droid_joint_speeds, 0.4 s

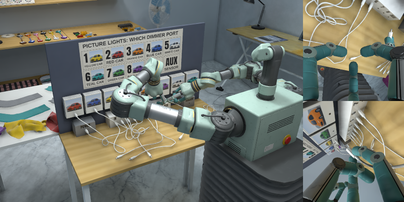R joints 89 24 -92 113 -150 55 95, 551 92 159, 53 65 -55, -83 25 -51, 19, tips 0 28 103, 7 1 147, -15 7 151. L joints 113 56 -96 117 -110 91 0, 489 225 207, 31 -21 -93, 76 -53 37, 28, tips 0 22 133, 19 -11 132, -19 -11 132. Torso joints 280. Base. Camera -650 927 924, 76 -46 -47, -51 -86 0

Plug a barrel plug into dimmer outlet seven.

[0.12, -0.27, -0.19, -0.10, -0.32, 0.55, 0.09, 0.97, 0.000, 0.000, 0.000, 0.000, 0.000, 0.000, 0.000, 0.000, 0.000, 0.18, 0.00, -0.14, 0.00, -0.03, 0.48, 0.24, 0.80, 0.000, 0.000, 0.000, 0.000, 0.000, 0.000, 0.000, 0.000, 0.000, 0.000, 0.000, 0.000, 0.000]
